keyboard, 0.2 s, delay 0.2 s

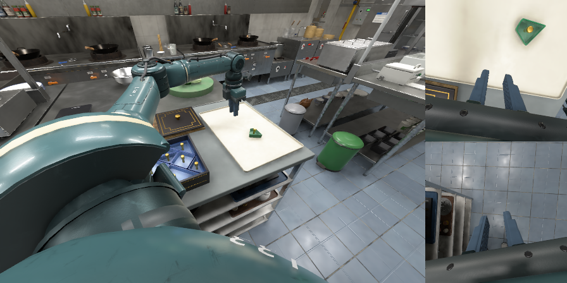R 479 287 41, 32 91 27, 64 0 -77, 25. L 96 354 599, 9 99 4, 43 -1 -90, 25. Base. Head 50 42. Camera 1305, 0 67 74, 100 0 0

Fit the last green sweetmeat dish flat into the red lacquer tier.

L> d37 f17 s5 q2 l1
